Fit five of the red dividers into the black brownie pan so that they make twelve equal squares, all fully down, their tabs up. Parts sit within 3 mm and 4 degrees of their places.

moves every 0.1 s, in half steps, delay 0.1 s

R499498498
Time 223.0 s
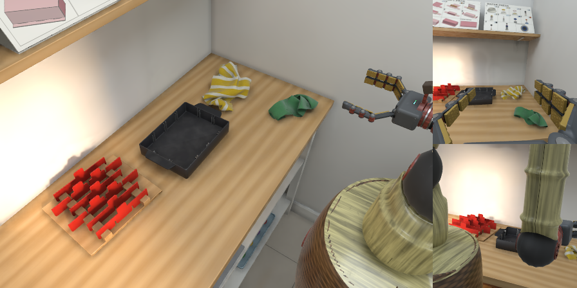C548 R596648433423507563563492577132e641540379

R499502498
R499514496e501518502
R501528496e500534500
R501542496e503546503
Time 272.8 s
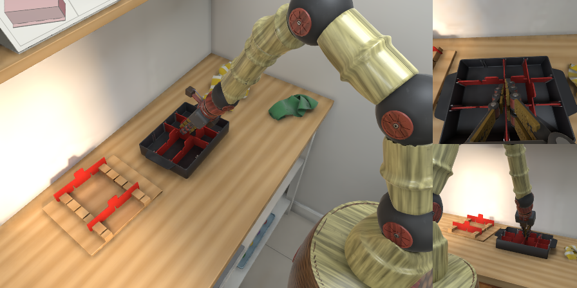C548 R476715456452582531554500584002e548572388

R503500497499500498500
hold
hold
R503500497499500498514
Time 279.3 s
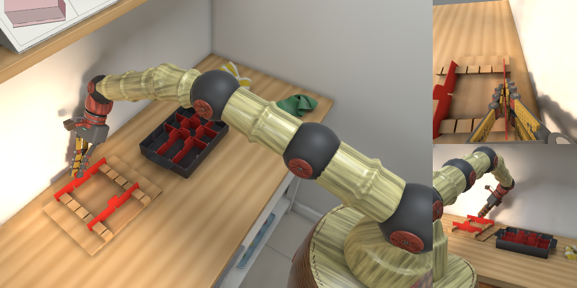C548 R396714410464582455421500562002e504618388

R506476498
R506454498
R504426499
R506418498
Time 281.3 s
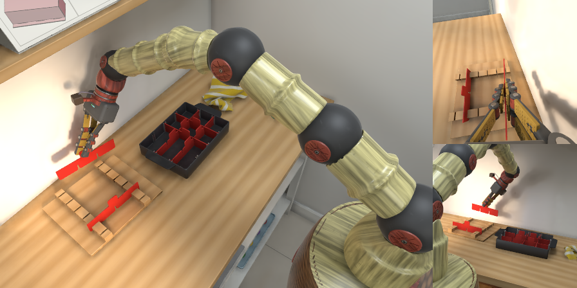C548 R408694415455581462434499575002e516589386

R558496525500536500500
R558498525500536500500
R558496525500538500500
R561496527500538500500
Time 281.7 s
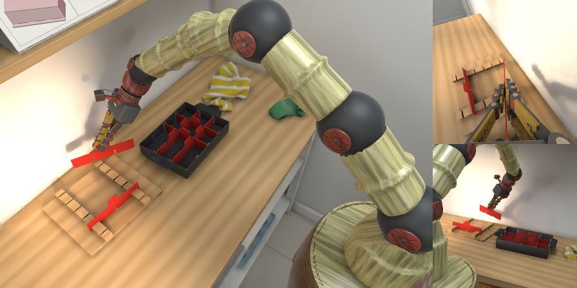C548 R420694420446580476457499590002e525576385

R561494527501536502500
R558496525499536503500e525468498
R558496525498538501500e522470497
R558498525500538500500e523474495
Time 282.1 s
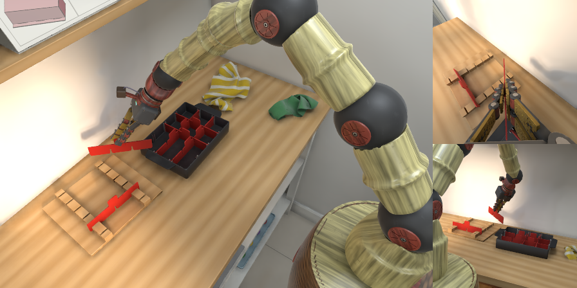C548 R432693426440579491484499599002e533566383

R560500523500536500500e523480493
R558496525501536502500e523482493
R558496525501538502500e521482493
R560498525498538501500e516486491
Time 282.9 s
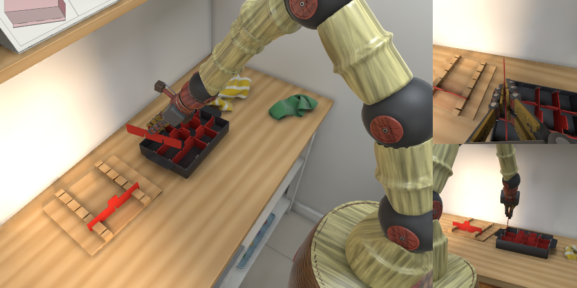C548 R456694438442578524538500592002e544557377

R555502520500530500500
R550506520500522500500
R538510515500514500500
R524510509
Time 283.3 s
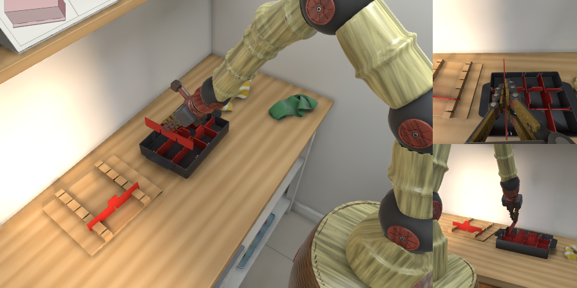C548 R466695442446578533553500585002e549558374

R512506505
hold
hold
hold
hold
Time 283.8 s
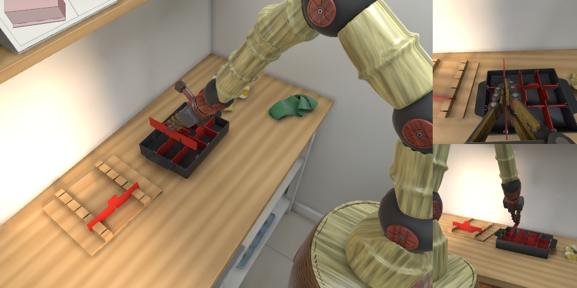C548 R467696443447578534554500584002e550559375

hold
R499498498
hold
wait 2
R502510499
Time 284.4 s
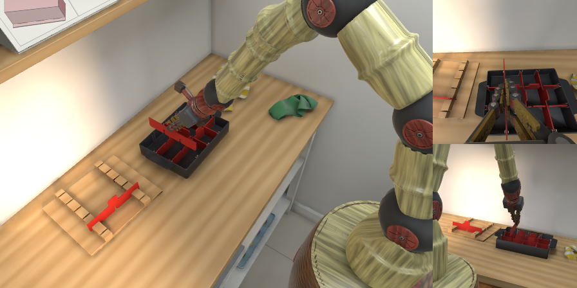C548 R467697442447578534553500584002e549559375

R502526499500502500500
R505536496
R509534495
R512530492
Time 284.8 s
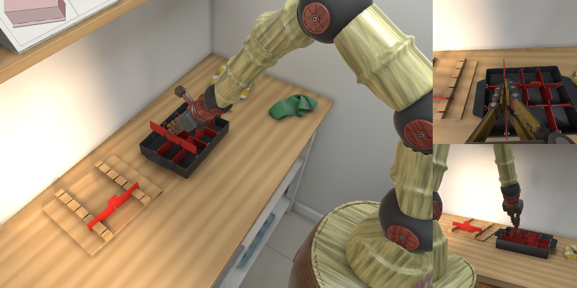C548 R467703442447578534554500584002e548565376

R511526494
R504530499497500497500
R500536500493500492500
R498538501494500489500
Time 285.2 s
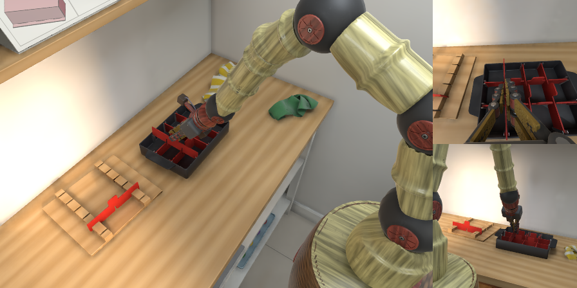C548 R468709442448579533554500584002e545569379

R500532500496500493500
R500516500
hold
hold
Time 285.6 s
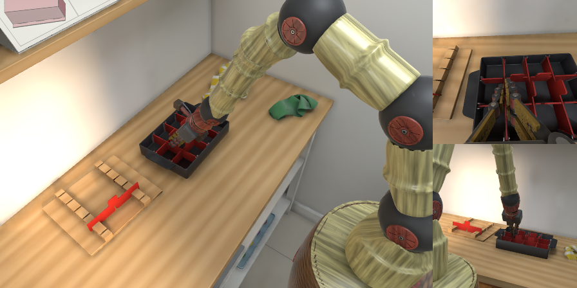C548 R467715442451582531554500584002e542571381

hold
R502500499500500500514
R502500499500500500507
hold
hold
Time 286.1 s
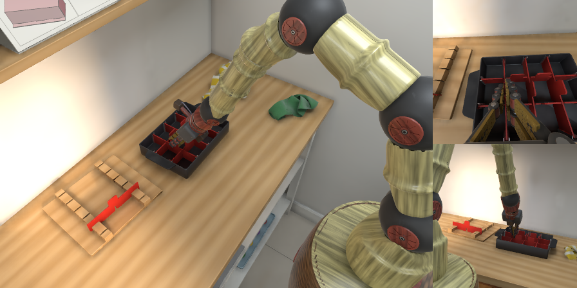C548 R467715442451582531554500584005e542571381

hold
hold
R503494497
R503478497
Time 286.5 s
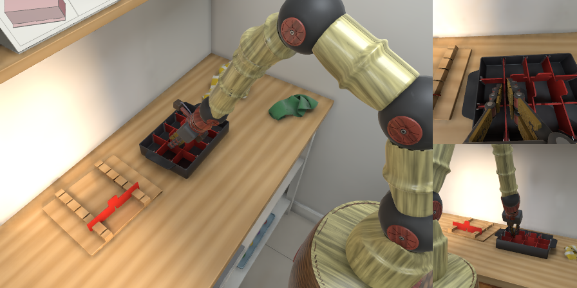C548 R467716442452582531554500584013e542571381

R504458499500500500537
R507432496
R512414492
R526406483
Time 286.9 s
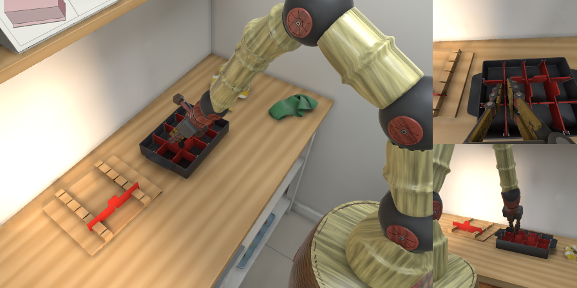C548 R468705442452582531554500584013e546560378

R540412475
R543428471500500500500
R540444475
R531464480
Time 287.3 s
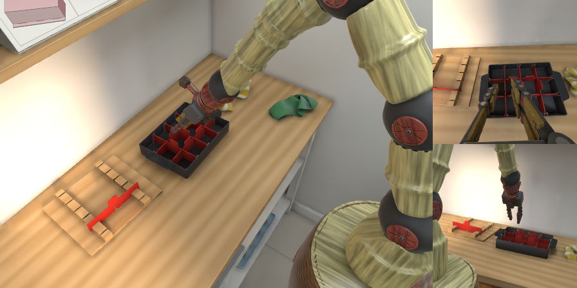C548 R476688437451582531554500584041e555547370

R521478487500500500500
R510490493
R505496496
hold
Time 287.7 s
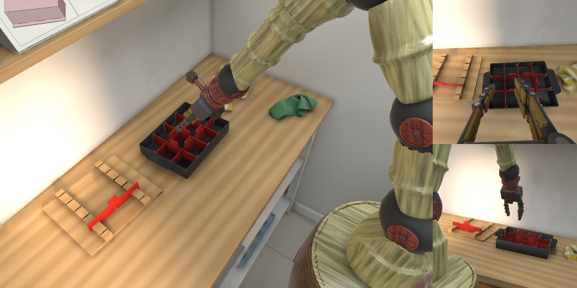C548 R479684435451582531554500584050e558545368

hold
hold
hold
hold
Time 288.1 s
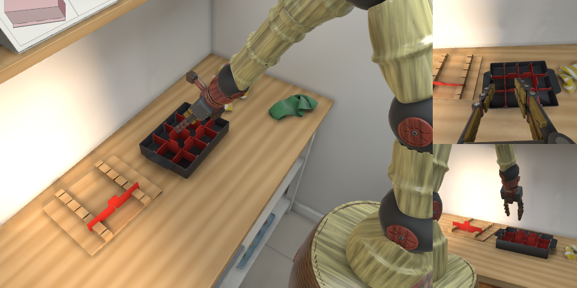C548 R479684435452582531554500584050e558545368

hold
hold
hold
hold
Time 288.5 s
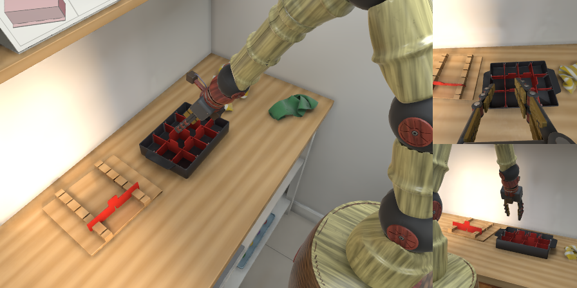C548 R479684435452582531554500584050e558545368

hold
hold
hold
hold
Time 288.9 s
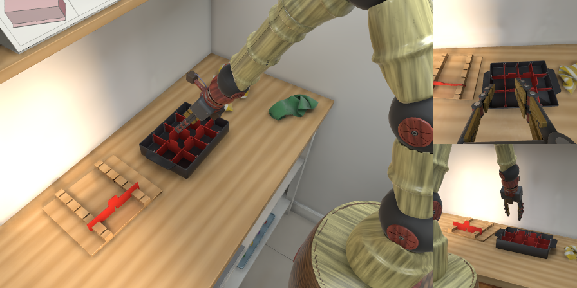C548 R479684435452582531554500584050e558545368

done
